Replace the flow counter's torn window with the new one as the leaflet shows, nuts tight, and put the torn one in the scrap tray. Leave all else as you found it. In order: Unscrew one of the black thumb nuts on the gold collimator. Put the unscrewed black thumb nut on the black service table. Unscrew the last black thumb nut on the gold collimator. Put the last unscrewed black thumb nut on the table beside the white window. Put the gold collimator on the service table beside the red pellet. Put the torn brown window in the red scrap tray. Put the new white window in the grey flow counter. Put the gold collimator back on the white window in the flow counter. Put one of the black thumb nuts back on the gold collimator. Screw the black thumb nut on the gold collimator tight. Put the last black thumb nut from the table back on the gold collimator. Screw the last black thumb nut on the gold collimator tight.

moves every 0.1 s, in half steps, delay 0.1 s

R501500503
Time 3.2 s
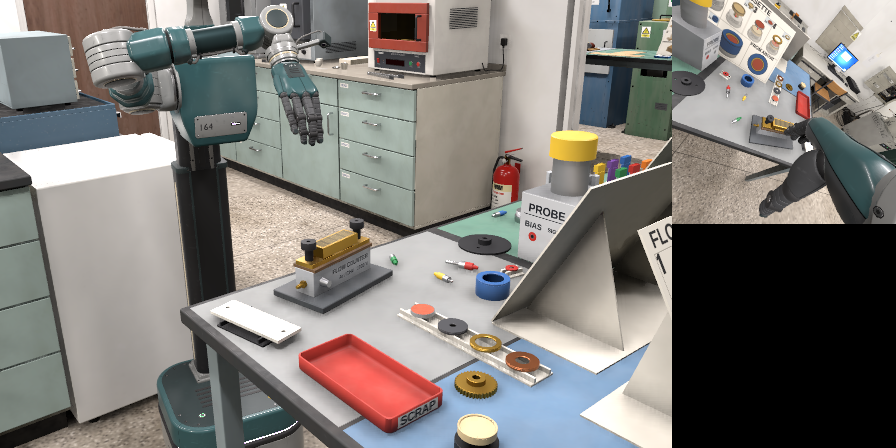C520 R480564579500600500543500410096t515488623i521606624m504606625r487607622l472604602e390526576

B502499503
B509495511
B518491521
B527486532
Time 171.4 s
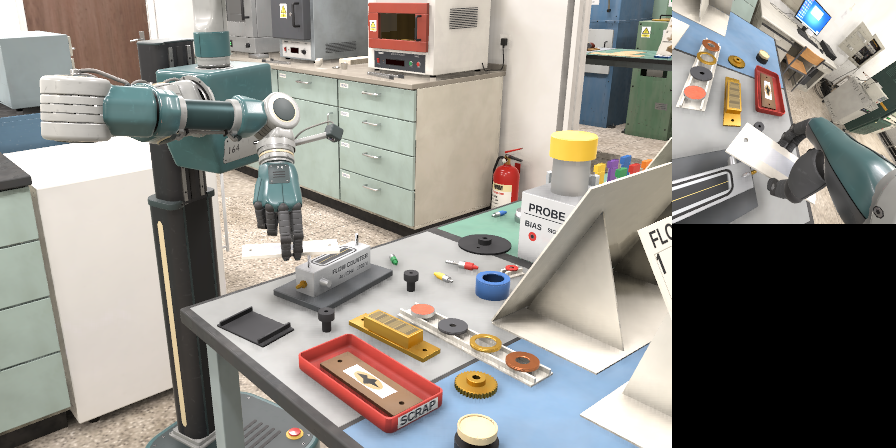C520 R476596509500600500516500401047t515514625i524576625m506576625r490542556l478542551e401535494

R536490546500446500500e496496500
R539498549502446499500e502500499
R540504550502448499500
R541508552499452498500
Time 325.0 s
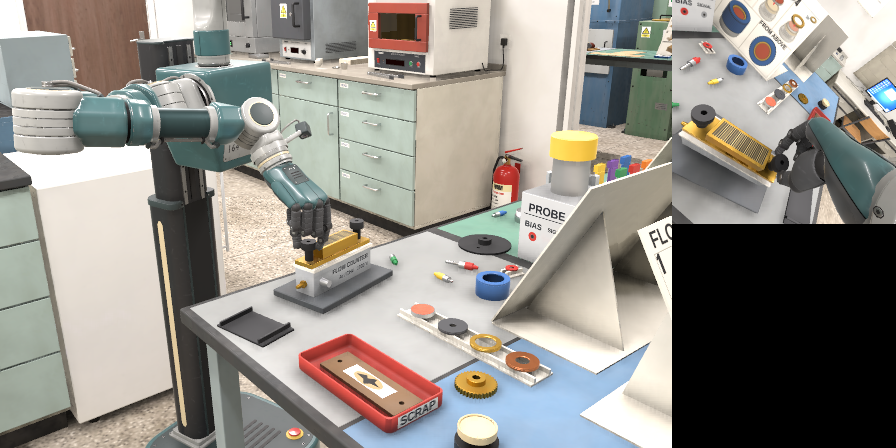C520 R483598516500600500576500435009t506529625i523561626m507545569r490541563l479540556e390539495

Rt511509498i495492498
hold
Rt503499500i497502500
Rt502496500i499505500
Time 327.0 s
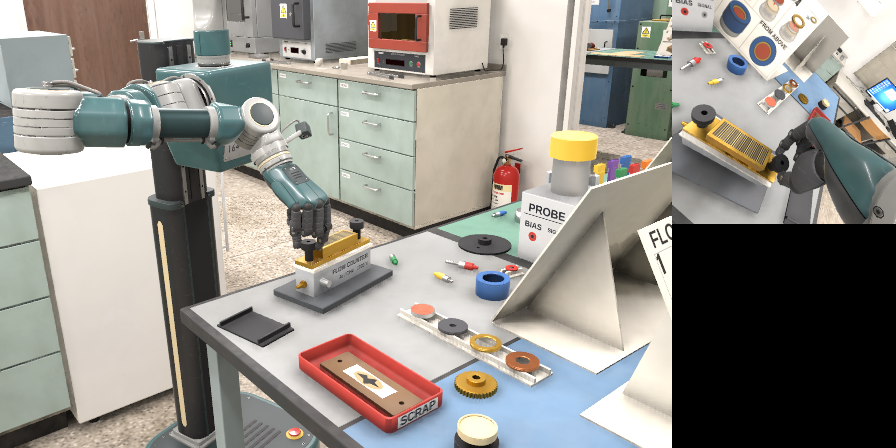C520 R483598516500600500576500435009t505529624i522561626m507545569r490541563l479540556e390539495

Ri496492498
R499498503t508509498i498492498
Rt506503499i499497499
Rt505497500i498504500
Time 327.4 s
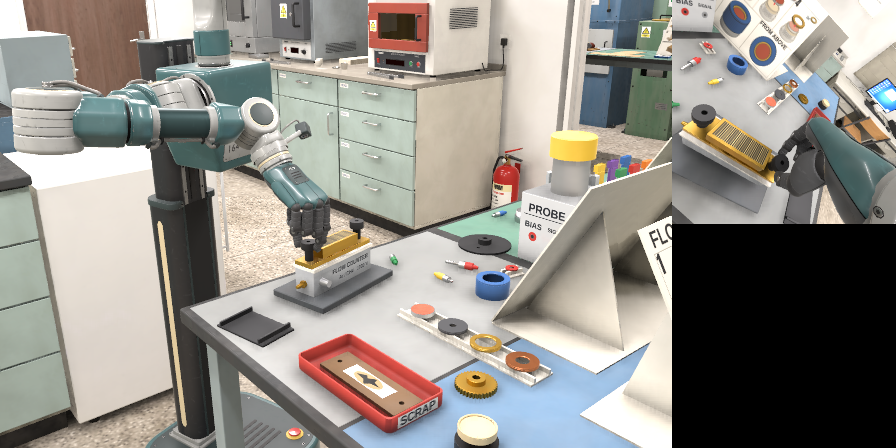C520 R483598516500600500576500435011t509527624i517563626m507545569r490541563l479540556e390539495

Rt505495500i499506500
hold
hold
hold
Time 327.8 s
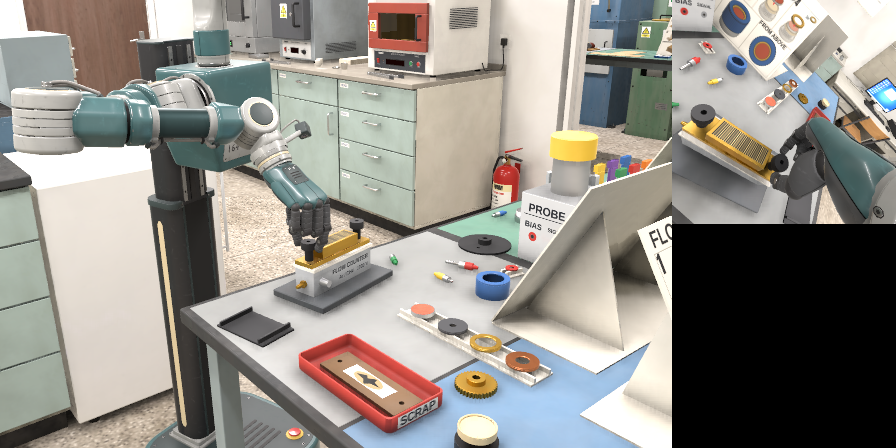C520 R483598516500600500576500435019t514522624i516569626m507545569r490541563l479540556e390539495

hold
Rm500500501
Rt500501500i499501499m500500502r500500502l500500502
hold
Rt501503500i500496500m500499504r500499503l500499503
R499498503t500505500
R499496503t500505500
Rt500502500i500494500
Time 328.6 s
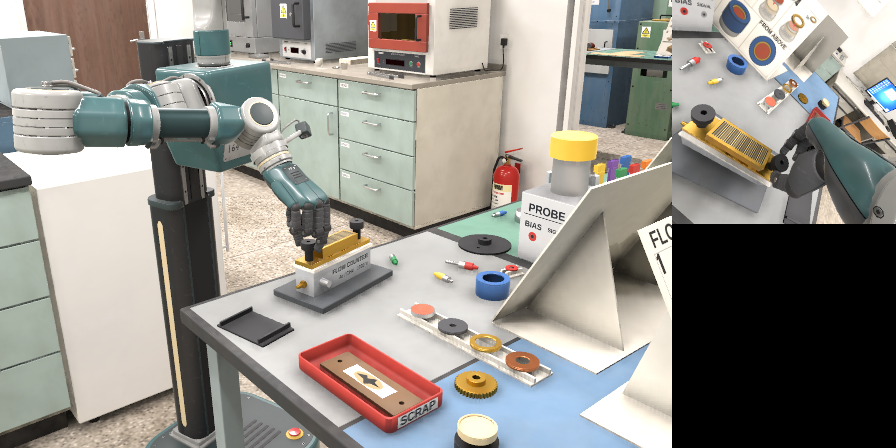C520 R483598516500600500576500435014t515525624i515566626m507544574r490540566l478539559e390539495

Rt500499500i500494500
R501498502500514500500t500505499i500495499
R499498503500530500500t501516496i502487495m500500498r500500498l501500499
R498500504500538500500t503525492i504479491m500500497r500500497l501500497
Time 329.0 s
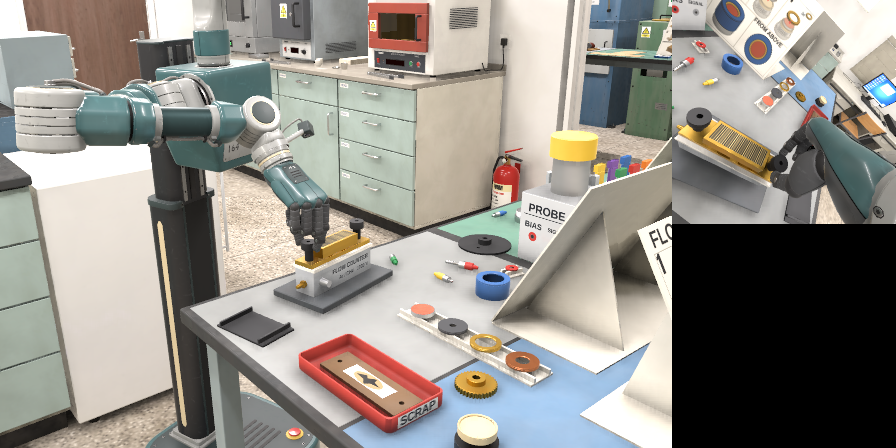C520 R483598516500600500571500429013t514525625i515563626m507544574r490540566l478539559e391539495

R498500504498538501500t504528491i505476490
R499498503498538501500t504527491m500500497r500500497l501500497
R500498504500538500500i501476490m500500497r500500497
R502498503500538500500t506526491m500500497l500500498
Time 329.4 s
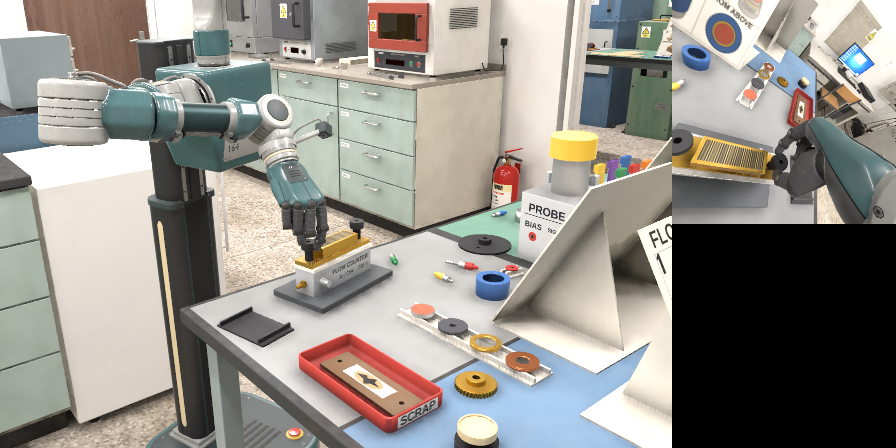C520 R482598516500600500548500412009t513528624i525561625m507544570r490540562l479539556e400536494

R501498502500538500500t508525491i496477490m500500497r500500497l500500498e543482502
R498498501500540500500t512526491m500500497l500500498e542484503
R497498502498538501500i504478491m500500497r500501497l500501498
R498498504498530501500
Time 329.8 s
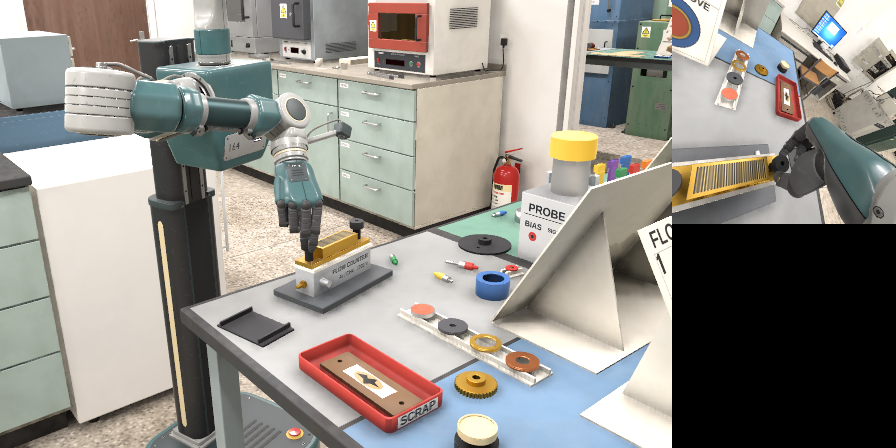C520 R483598516501600500521500402010t510528624i515562625m507544567r490540559l479540553e410533494

R499498503500498500500m500500497l500501498
Rt512527491r500501499
hold
Rm500501499r500501499l500501499
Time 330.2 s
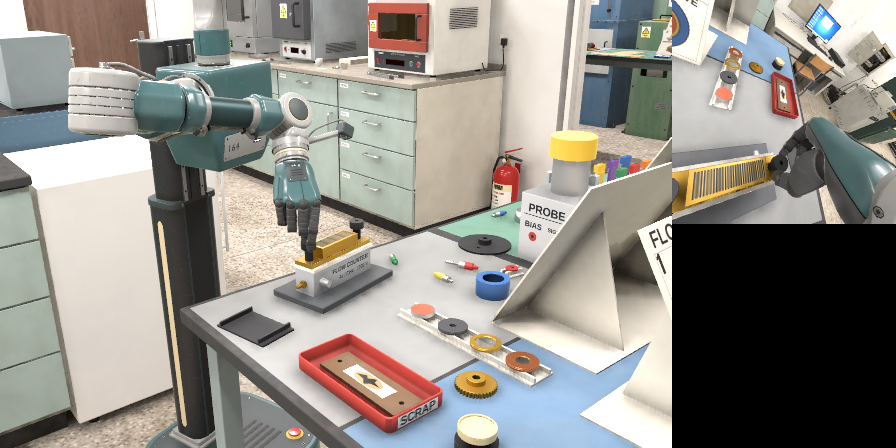C520 R482598516501600500519500402010t512527624i515562625m507544563r490541557l478541551e411533494

hold
Rt510525492i504480493
Rt504511497i501491497
Rt500499500i499500500m500499500l500499500
Ri499501500
Rt501498500i500501500
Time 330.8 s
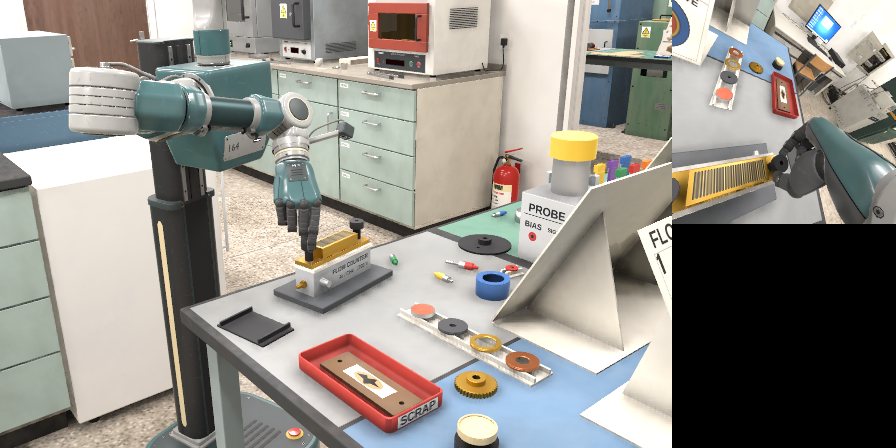C520 R483598516501600500519500402013t511526624i515563625m507544563r490542556l478541551e412533494

Rt501498500i500502500
Rt501497500i500504500
R499500503t502493500i500510500m500499505r500499502l500500503
Rt502494500m500498507r500499506l501499503
Rt502496500m499499507r500499505l501499506
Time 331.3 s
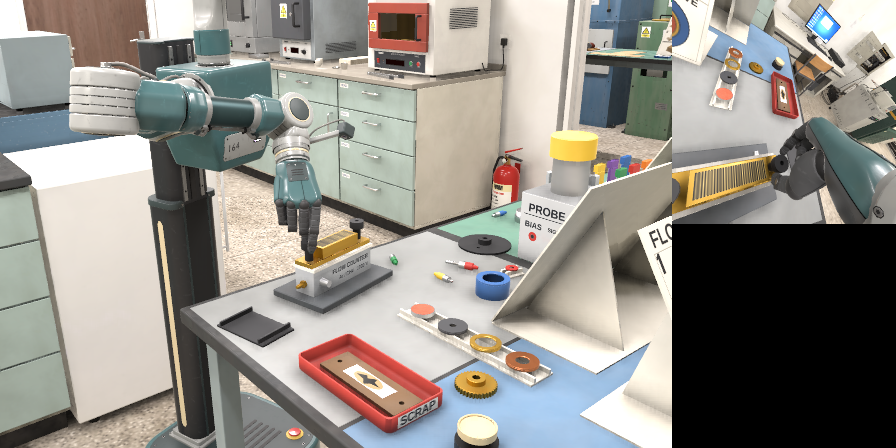C520 R483598516501600500519500402019t513522624i516569625m507543564r490541557l478541551e412533494

Rm499501506l501500504
Rt501500500i499501500m499501505r500500502l500500502
Rm500501503r500500502l500500502
R499486506
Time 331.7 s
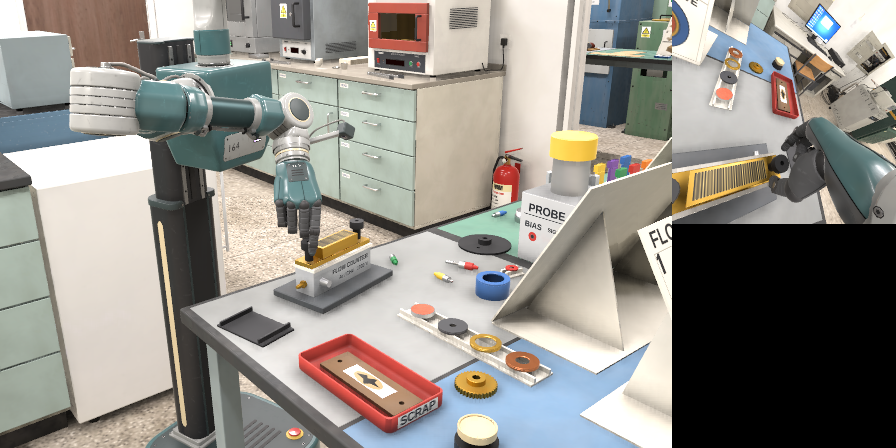C520 R483598516501600500519500402026t514518624i515575625m506543573r491540562l479540557e412533494

R500470507r500500502
R508454516500498500500m500500501r500500502l500500501
R517444532500492500500
R527442544498484501500r500500502
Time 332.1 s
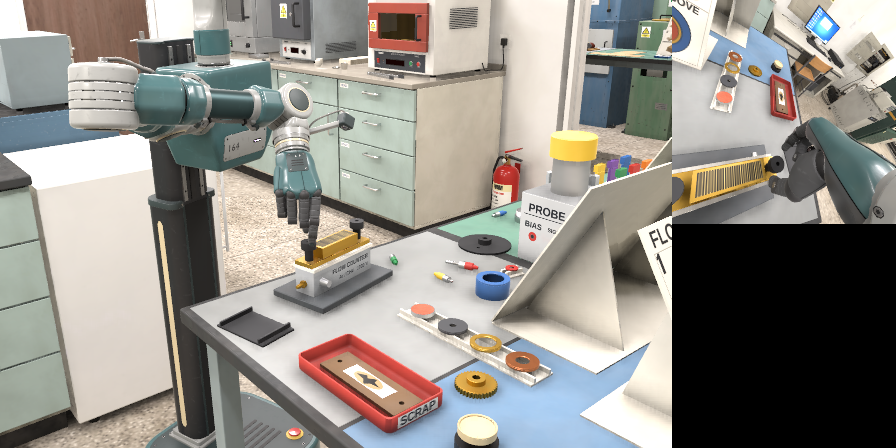C520 R483593517501600500519500402026t515518624i515575625m506543574r491540565l478540558e412530495

R531446554498476501500l501499501
R531452554500472500500e525466513
R529458550500474500500e523468514
R523468542500482500500
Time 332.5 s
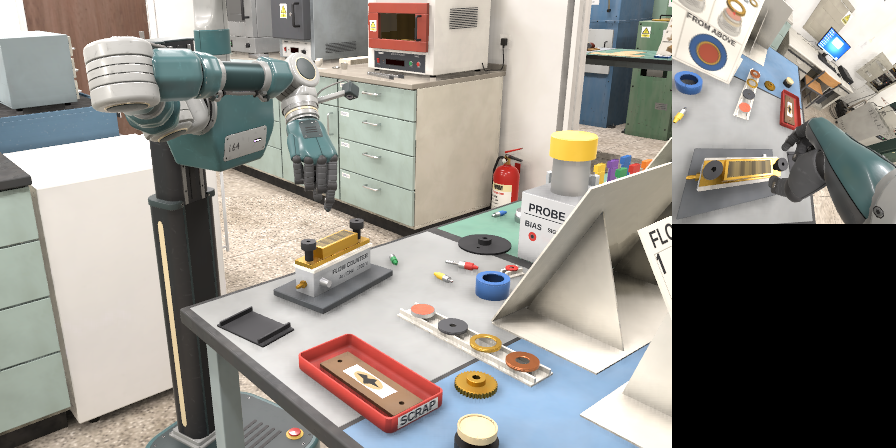C520 R490581527500600499534499406026t515518624i515575625m506543574r491540566l479539560e419523497

R518476533500488500500
R513486520
hold
hold
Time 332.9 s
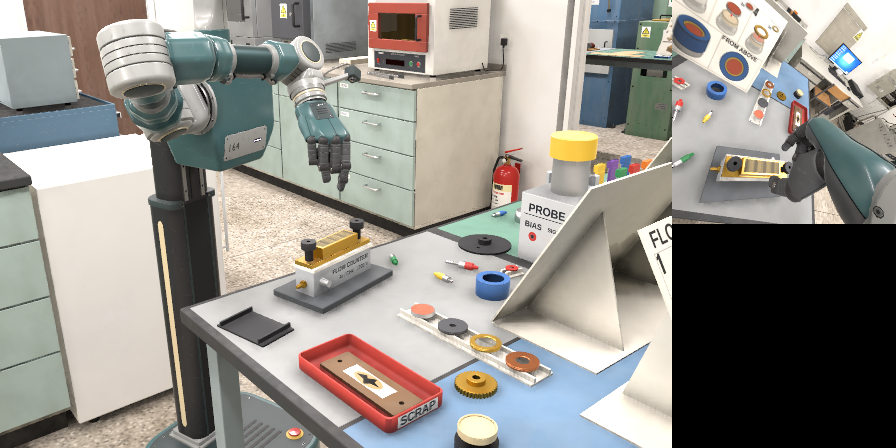C520 R494576534500600499544499410026t515518624i515575625m506543574r491540566l479539560e424519500

hold
hold
hold
hold
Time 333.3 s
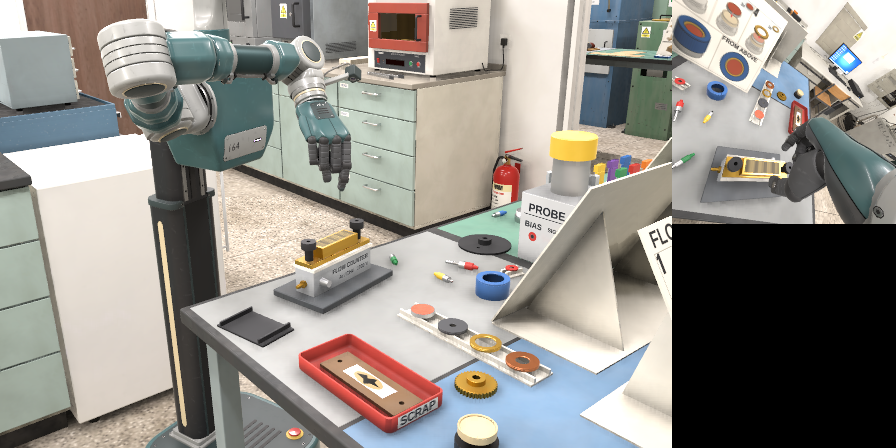C520 R494576534500600499544499410026t515518624i515575625m506543574r491540566l479539560e424519500

hold
hold
hold
hold
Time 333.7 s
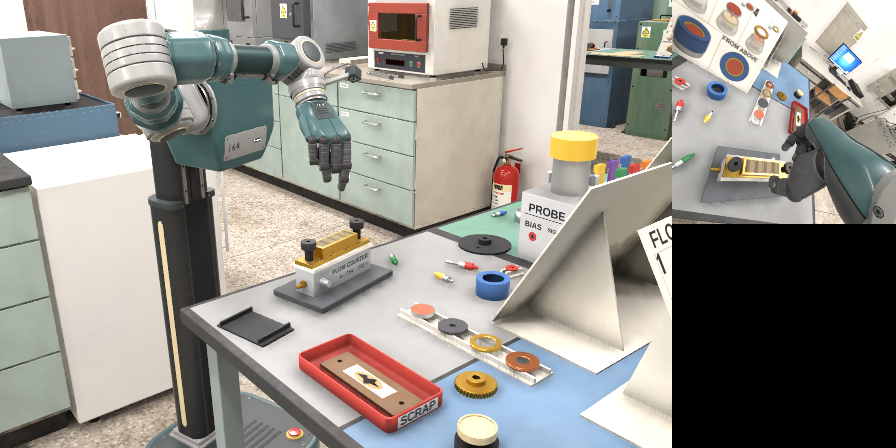C520 R494576534500600499544499410026t515518624i515575625m506543574r491540566l479539560e424519500

hold
hold
hold
hold
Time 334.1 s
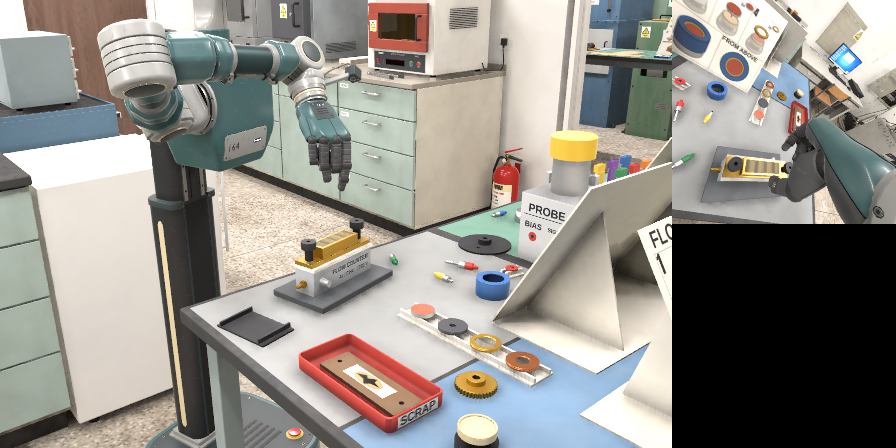C520 R494576534500600499544499410026t515518624i515575625m506543574r491540566l479539560e424519500

done
